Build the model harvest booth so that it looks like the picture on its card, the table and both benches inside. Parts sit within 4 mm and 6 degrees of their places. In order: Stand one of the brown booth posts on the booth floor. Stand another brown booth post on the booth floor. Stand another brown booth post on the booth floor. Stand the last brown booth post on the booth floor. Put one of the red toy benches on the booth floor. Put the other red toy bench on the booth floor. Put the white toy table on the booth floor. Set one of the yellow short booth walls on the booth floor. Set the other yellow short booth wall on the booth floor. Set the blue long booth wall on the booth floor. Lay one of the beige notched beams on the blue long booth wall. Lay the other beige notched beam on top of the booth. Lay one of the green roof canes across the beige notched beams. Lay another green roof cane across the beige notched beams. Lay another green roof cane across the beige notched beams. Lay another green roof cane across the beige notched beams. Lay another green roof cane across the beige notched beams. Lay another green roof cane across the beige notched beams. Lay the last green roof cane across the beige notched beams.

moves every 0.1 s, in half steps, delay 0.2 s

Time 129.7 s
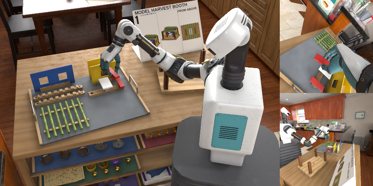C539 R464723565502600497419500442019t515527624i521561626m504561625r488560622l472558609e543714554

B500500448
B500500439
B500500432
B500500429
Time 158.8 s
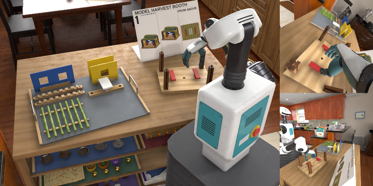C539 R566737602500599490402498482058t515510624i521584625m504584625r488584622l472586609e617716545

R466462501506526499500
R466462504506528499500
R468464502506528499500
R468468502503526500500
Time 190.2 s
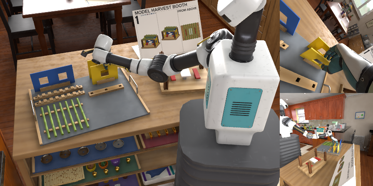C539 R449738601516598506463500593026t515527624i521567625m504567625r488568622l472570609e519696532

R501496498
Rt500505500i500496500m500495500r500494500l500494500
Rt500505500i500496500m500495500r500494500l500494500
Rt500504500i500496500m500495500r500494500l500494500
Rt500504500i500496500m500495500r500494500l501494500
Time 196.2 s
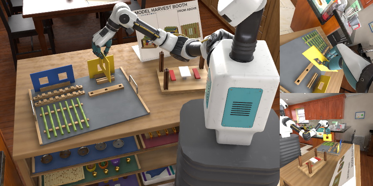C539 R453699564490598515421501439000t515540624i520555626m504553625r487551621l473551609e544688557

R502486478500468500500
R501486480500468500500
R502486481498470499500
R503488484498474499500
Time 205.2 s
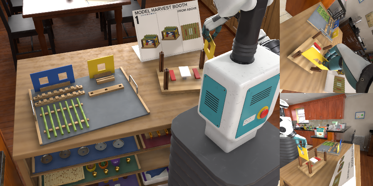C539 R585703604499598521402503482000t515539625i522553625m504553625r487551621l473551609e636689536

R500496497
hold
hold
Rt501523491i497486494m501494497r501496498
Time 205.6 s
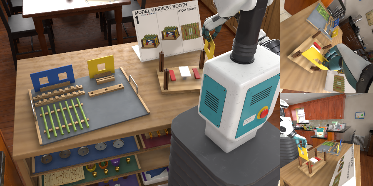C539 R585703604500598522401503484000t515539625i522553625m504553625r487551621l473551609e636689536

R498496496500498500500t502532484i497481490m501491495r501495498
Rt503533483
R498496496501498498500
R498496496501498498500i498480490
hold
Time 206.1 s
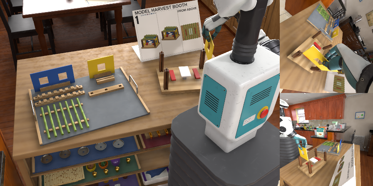C539 R585703604500598522402504483000t516540624i521554625m504552625r487550621l473551609e636689536

hold
hold
Rt501533484i497479490r501495498
hold
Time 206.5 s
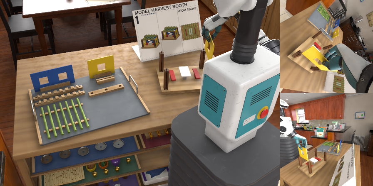C539 R585703604500598522402504482000t516540624i523554625m504552625r487550621l473551609e636689536

hold
hold
hold
R498496496500498500500
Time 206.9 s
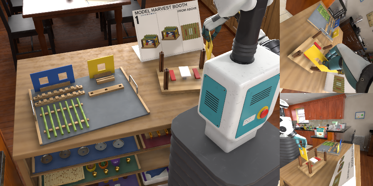C539 R585703604500598522402504482000t516541624i519555625m504552625r488548620l473551609e636689536

R498494496498494499500
R500494497498492499500
R500494497498490499500
R500494497498490499500
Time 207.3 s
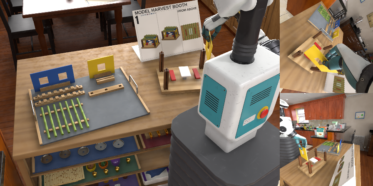C539 R585703604500598521402504479000t516541624i519555625m504552625r488548620l473551609e635689537

R500496497498490499500
R499498494498490499500
R499498494498492499500
R498498496498494499500
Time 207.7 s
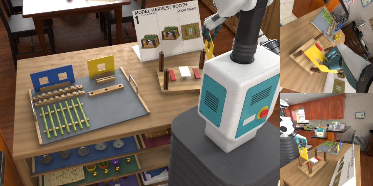C539 R585703604499598520404504472000t516541624i519555625m504552625r488548620l473551609e632688538

R498498496498494499500
hold
hold
Rt500532484i500478489m501492496r501498499
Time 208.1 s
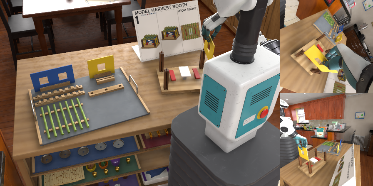C539 R585703604498598518406505467000t516541624i519555625m504552625r488548620l473551609e630688539

hold
hold
hold
hold
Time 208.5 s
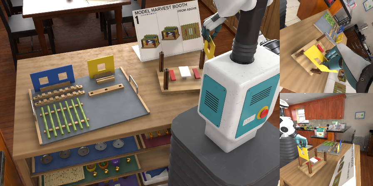C539 R585703604498598518406505467000t516540625i520555625m504552625r488549621l473551609e630688539

R501496496
hold
hold
R500496497
hold
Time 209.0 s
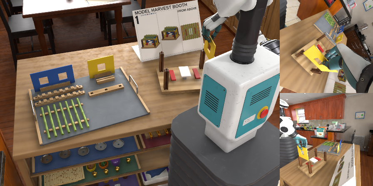C539 R585703603499598518406505467000t516540625i521555625m504552625r488549621l473551609e631688539

R500496497500502500500
R500498500500506503500
R500498500500506503500
hold
R500498497
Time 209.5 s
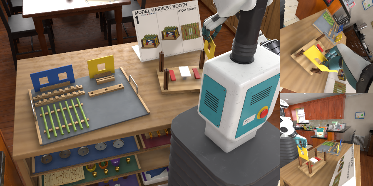C539 R585703604498598518405504470000t516540625i521555625m504552625r488549621l473551609e632688538

R500500497
R500502497
R500504497
hold
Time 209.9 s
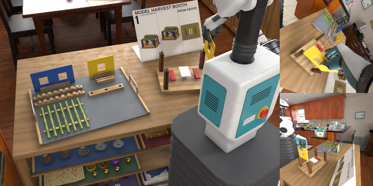C539 R585704604498598518405503470000t516540625i521555625m504552625r488549621l473551609e632688538

Ri499478488m500492496r500498499
hold
R497496498
hold
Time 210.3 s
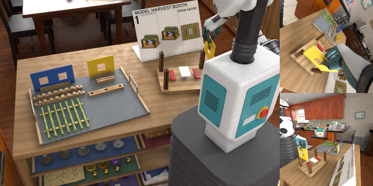C539 R585705604498598518405503470000t515540625i520555625m504552625r488550621l473551609e632688538

hold
R501494496
R499492494
R498490496503502500500
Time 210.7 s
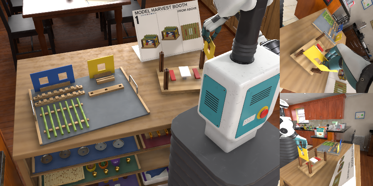C539 R585705604498598518405503470000t515540625i520555625m504552625r488550621l473551609e632688538

R498492496
R498496496503502500500
R498500496
R500502497
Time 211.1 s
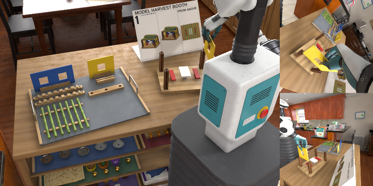C539 R585704604498598520404504472000t515540625i520555625m504552625r488550621l473551609e633688537

R500504497
hold
hold
hold
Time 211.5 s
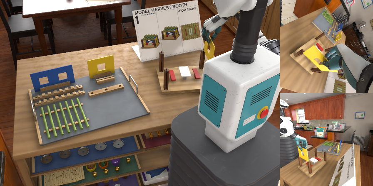C539 R585705604498598520404504472000t515540625i520555625m504552625r488550621l473551609e633689537

hold
R500498497
R500498497497500500500
R498500499
R497500500497500500500
R499502502496500499500
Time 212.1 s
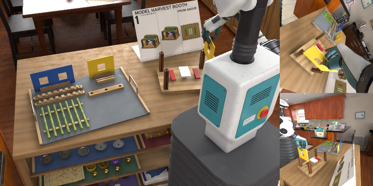C539 R585706604498598519404503472000t515540625i520555625m504552625r488550621l473551609e632689537

R499502502496500499500
R497502500
R498502499498500499500
hold
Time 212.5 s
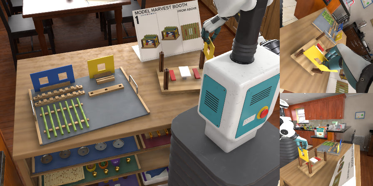C539 R585707605498599516404503472000t515540625i520555625m504552625r488550621l473551609e630689538

hold
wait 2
R501500496
R501504496
R501506496
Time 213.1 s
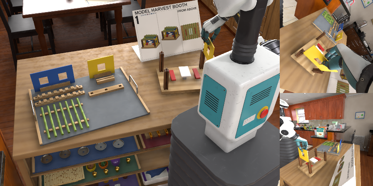C539 R585708605499599516404503472000t515540625i520555625m504552625r488550621l473551609e629689538

R500508497
R500508497
R500508497
R500508497
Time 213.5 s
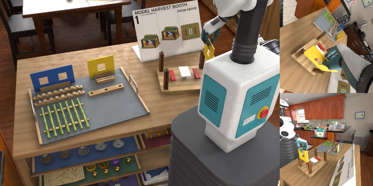C539 R585710605499599516404503472000t515540625i520555625m504552625r488550621l473551609e630690538

R500508497
R498508496t499532484i499478489
R498508496
R500508497
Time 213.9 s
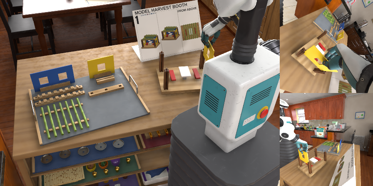C539 R585713605499599516404503472000t515540625i521554625m504552625r488550621l473551609e630691537

R500508497
R500508497
R498508496
R498508496
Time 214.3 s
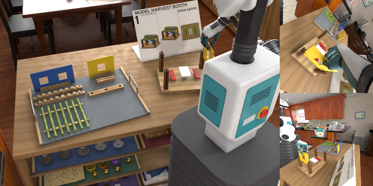C539 R585716605499599516404503472000t515540625i521555625m504552625r488550621l473551609e629692536

R500506497
R500506497
R500508497
R498508496
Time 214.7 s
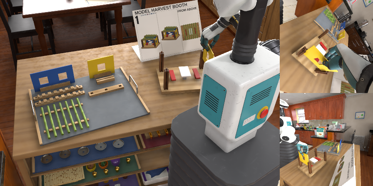C539 R585718605499599516404503472000t515540625i521555625m504552625r488550621l473551609e629693536

R498508496
R500508497
R500508497
R498508496
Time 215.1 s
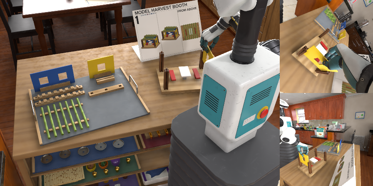C539 R585720605499599516404503472000t515540625i521555625m504552625r488550621l473551609e629694535

R498506496
R500506497
R500506497
R500508497
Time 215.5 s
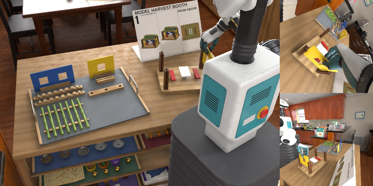C539 R585723605499599516404503472000t515540625i521555625m504552625r488550621l473551609e629695535

R498508499
R498508499
R500506497
R498508496
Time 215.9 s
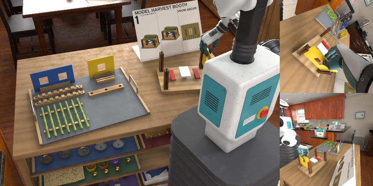C539 R585725605499599516404503472000t515540625i521555625m504552625r488550621l473551609e628695534

R498508496
R500508497
R500508497
R501508496
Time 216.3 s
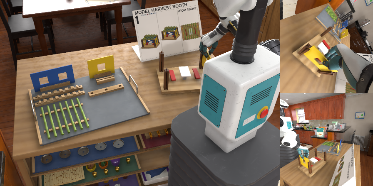C539 R585728605499599516404503472000t515540625i521555625m504552625r488550621l473551609e628696534

R501508496
R500506497
R500506497
R500506497
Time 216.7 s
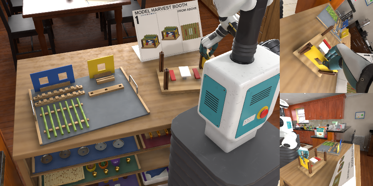C539 R585730605499599516404503472000t515540625i521555625m504552625r488550621l473551609e628697533

R500508497500500500500
R498508496
R498506496
R500506497
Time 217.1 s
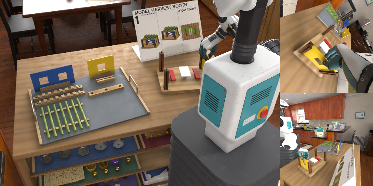C539 R585733605499599515404503472000t515540625i521555625m504552625r488550621l473551609e627698533

R500508497
R500508497
R500506497
hold
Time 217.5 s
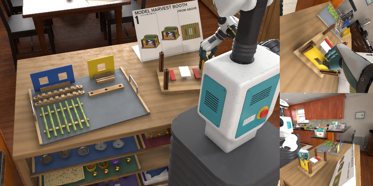C539 R585735605499599515404503472000t515540625i521555625m504552625r488550621l473551609e627698532

hold
Rt499525489i499483492m501494497r500498499
Rt499509497i500494498m500498499r500499500
Rt500499500i500501500m500501500r500501500l500501500
Rt500497500i500503500m500503500r500503500l500504500
Rt500496500i500505500m500505500r500504500l499506500
Rt500486499i500514500m500514500r500513500l500516500
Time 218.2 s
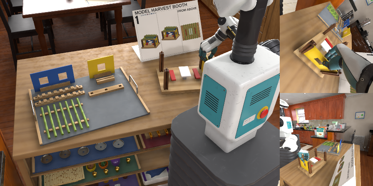C539 R585735605499599516404503472001t515538625i521556625m504553625r488551621l473551609e627698532

Rm500512500r500511500
Rt500492499i500506500r500509500l500510500
Rt500498500r500507501l500505500
hold
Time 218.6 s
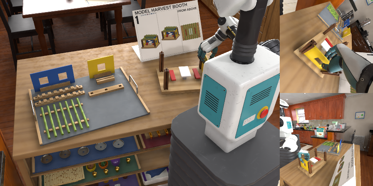C539 R585736605499599515404503472026t515526624i521569625m504566625r488562621l472567609e627698532

hold
hold
R500492497
R500484497
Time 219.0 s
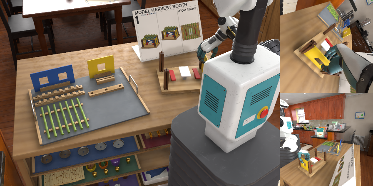C539 R585736605499599515404503472027t515526624i520568625m504567625r488568622l472570609e627698532

R500472497
R498462496
R500446497
R500434500
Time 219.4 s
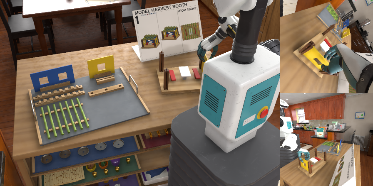C539 R585730605499599515404503472027t515526624i520568625m504567625r488568622l472570609e628697533

R500432497
R499440494
R501452496
R500468497
